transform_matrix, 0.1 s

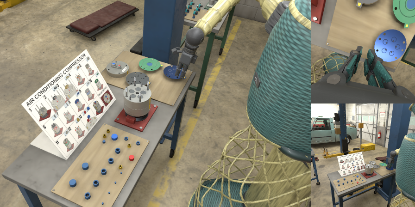R 415 -418 101, 17 -4 -99, -29 -96 -1, 17. Camera 567 762 991, -2 -72 -69, -100 -4 7
matrix: 0.943 -0.288 0.167 0.415 -0.286 -0.957 -0.036 -0.418 0.170 -0.014 -0.985 0.101; gripper: 0.017

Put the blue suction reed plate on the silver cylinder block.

matrix: 0.836 -0.518 0.178 0.381 -0.508 -0.855 -0.104 -0.447 0.207 -0.004 -0.978 0.078
